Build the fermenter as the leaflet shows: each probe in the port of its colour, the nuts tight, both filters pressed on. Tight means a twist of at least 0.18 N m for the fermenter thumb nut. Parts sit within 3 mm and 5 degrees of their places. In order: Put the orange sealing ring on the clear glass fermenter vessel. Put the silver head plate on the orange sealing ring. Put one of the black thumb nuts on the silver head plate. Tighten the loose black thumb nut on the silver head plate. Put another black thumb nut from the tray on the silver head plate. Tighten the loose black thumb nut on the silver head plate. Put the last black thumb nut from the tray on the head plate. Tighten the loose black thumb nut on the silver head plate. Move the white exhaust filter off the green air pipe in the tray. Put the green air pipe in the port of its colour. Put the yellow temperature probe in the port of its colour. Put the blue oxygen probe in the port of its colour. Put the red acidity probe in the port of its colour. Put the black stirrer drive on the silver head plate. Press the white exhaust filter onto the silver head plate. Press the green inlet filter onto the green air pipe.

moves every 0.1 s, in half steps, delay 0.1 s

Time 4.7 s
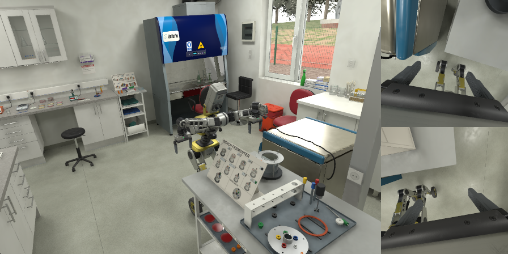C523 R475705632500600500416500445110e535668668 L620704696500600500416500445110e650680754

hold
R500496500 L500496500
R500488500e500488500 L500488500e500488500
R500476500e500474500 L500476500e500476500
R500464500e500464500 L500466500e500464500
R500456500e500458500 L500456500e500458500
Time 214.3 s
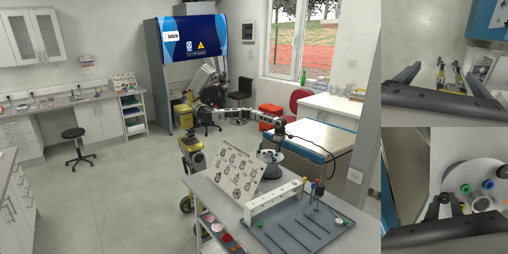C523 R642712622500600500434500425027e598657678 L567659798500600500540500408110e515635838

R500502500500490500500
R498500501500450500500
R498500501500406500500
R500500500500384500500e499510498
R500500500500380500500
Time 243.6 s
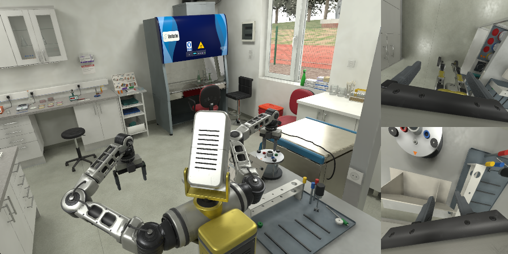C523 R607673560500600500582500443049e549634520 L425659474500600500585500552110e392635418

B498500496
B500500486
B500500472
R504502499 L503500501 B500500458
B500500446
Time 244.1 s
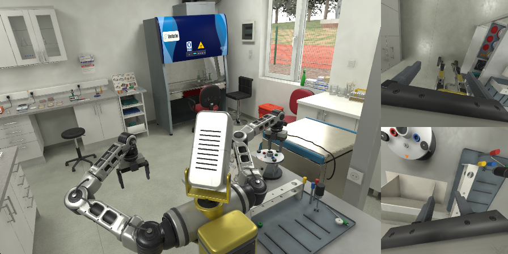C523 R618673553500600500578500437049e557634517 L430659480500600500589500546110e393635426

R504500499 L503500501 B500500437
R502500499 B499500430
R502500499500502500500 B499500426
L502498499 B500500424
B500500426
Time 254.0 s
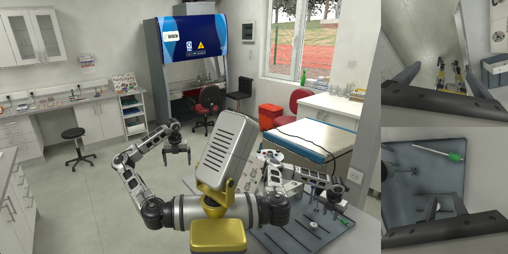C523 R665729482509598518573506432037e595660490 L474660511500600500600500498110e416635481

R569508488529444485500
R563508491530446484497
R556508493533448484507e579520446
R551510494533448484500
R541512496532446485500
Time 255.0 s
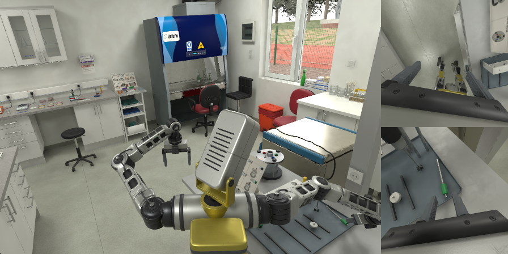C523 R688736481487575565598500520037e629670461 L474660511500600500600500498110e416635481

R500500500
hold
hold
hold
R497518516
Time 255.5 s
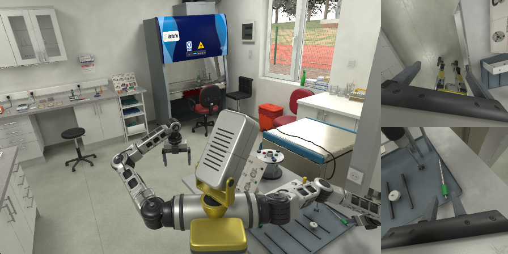C523 R688736481487574566598500520032e629670461 L474660511500600500600500498110e416635481

R493536529
R493542536
R494536534
R495528527
R496520517
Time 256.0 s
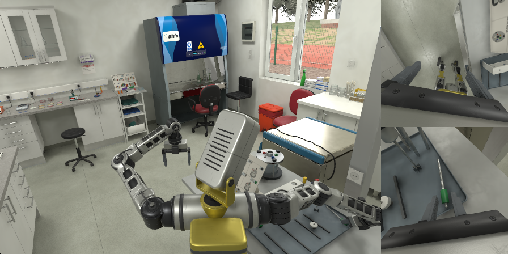C523 R686745489487574566598500520032e628675461 L474660511500600500600500498110e416635481

R498510509
hold
R500500500
R500500500500500500468
hold
hold
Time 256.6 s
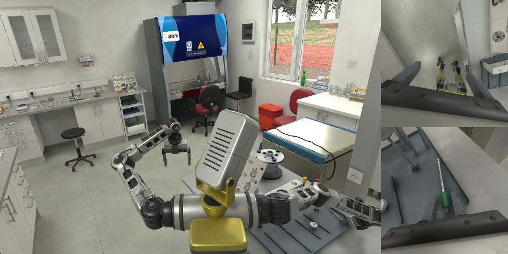C523 R686746490487574566598500520018e628675461 L474660511500600500600500498110e416635481

hold
R501498498
R501488498
R500472500
R499454502
R497444500
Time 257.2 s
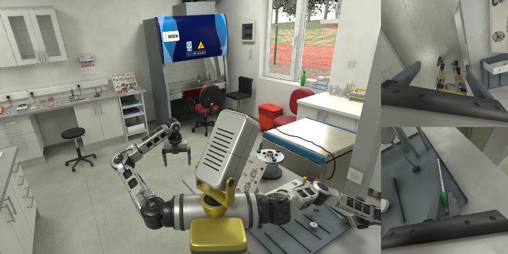C523 R686742490487574566598500520017e627672463 L474660511500600500600500498110e416635481

R498462499
R500486500
hold
R500500500
R500496500497498500500
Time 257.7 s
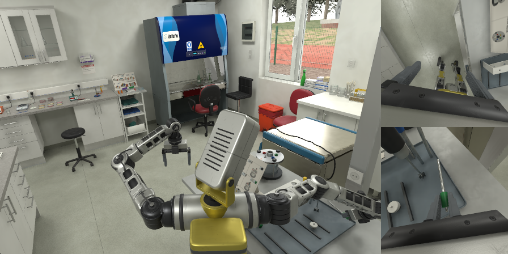C523 R686736490487574566598500520017e627669465 L474660511500600500600500498110e416635481

R502476501487490497500
R505452504474480490500e489482519
R508422507462470483500e479470530
R509400505454466476500
R511386502453466469500
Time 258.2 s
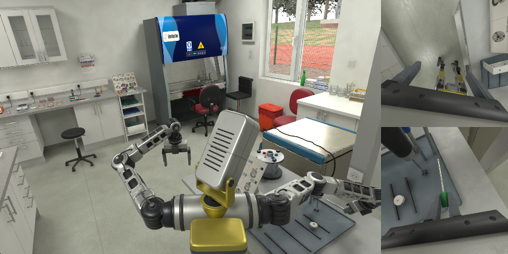C523 R687723490485588545593497536017e623662470 L474660511500600500600500498110e416636481

R511380499452466466500
R513380498454466465500
R514380496455466463500
R515378495455466461500
R514374496455466461500
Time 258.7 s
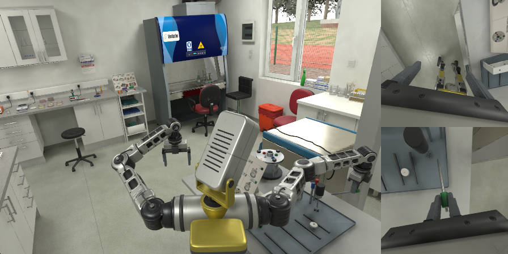C523 R690692490508600502575493565017e615651478 L474660511500600500600500498110e416636481

R511376499456466459500
R510378504460464457500e465492525
R512378505462464456500
R513380506464464456500
R512396508473470461500
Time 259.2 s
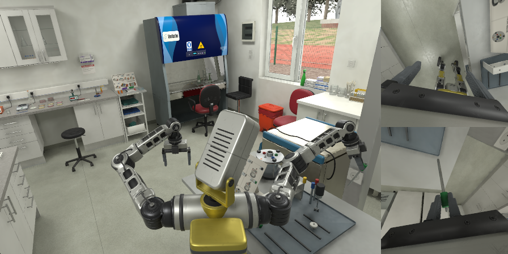C523 R693658490548584476549497587017e606648484 L474660511500600500600500498110e416635481

R509420508482478471500
R506458505490488484500
hold
hold
hold
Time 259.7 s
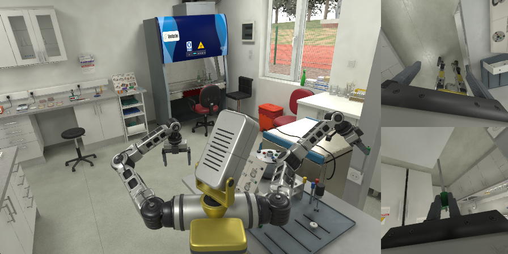C523 R695645491566571474536500593017e604648485 L474660511500600500600500498110e416635481

R500500500
hold
B501500504
B502500514
B504500528
R496498504 L497500500 B507500542
B510501555
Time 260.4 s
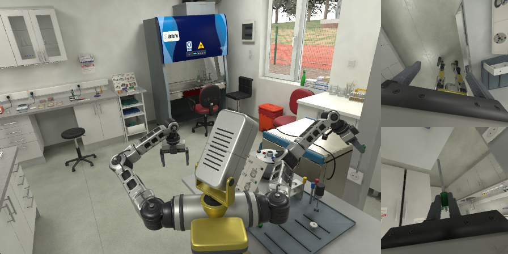C523 R690645502567571478531500595017e598647494 L469659510500600500600500503110e411635475

B511501565
R497500503 L497502500 B512501571
B512500574
R500500500500498500500 B512501574
B511501570
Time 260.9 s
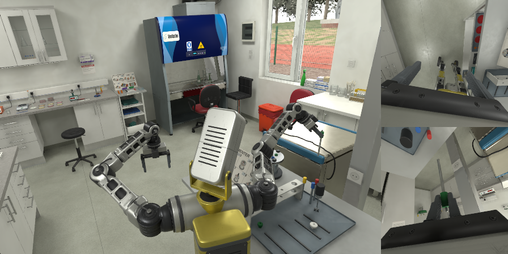C523 R660645550570571495506500600017e572647519 L444660501500600500596500528110e396635453

B511501563
B509500554
B507500542
R504500498 B504500528
L502498499 B502500514
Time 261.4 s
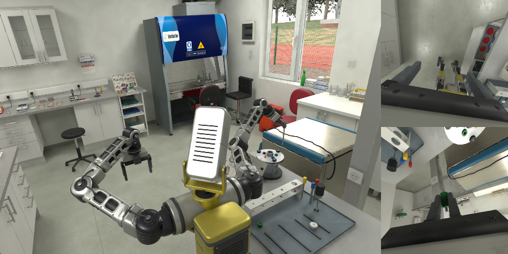C523 R628645581570571510485500599017e551648532 L426660490500600500588500547110e390635435

R505500496 L503498501 B506500507
B518500509
B533501516
B547501524
R492500507 B556501530
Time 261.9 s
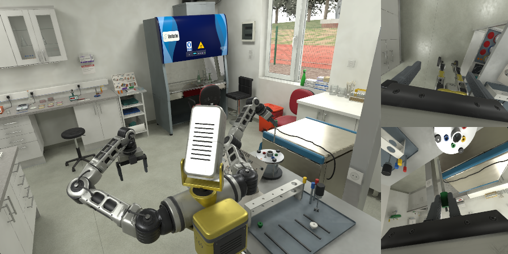C523 R617645594569571514481500598017e539648544 L419659494500600500586500551110e383635440

B560502532
B559502532
B555502529
L500500498 B546501525
B534500518
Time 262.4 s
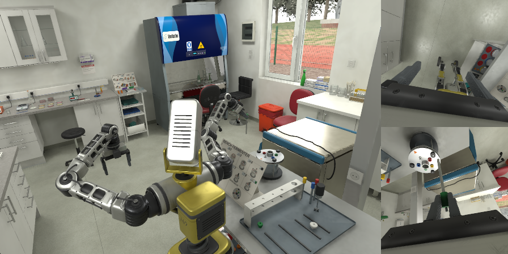C523 R579645632567571521470501595017e509647572 L394660510500600500580500560110e366635451

R505500495 B519500511
B507500501
R505498495 B505500488
B512500473
R503502504500502500500 L501502506 B522499458
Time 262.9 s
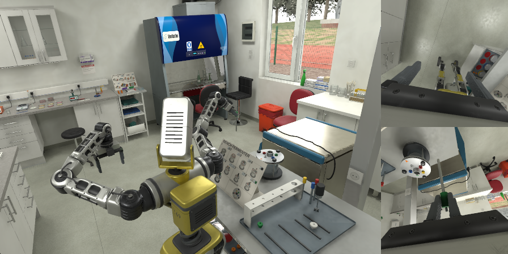C523 R574644638567571522469500595017e507648577 L389659515500600500579500561110e362635459

B529499446
R502502501 B534498436
L502498501 B537498430
B539497426
R501502502 B539497426
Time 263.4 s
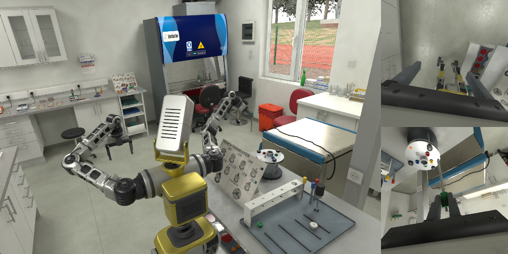C523 R603644628570571506492500600017e525648584 L395659550500600500591500542110e356635503

B537498428
B534498434
B529498444
L499500498 B523499456
R498498501 B516500469
